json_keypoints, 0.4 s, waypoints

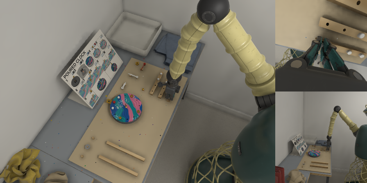R 509 -381 47, 0 -1 -100, -32 -95 1, 8. Base. Camera 616 369 1336, 7 -51 -86, -99 -11 -1
{"arm": {"points": [509.6, -380.2, 166.9, 513.7, -367.4, 46.9, 504.5, -394.3, 47.0]}, "base": [0.0, 0.0, 0.000]}

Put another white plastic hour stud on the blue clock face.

{"arm": {"points": [513.4, -380.8, 207.9, 516.1, -371.6, 87.9, 509.5, -390.9, 88.0]}, "base": [-0.1, 0.0, 0.000]}
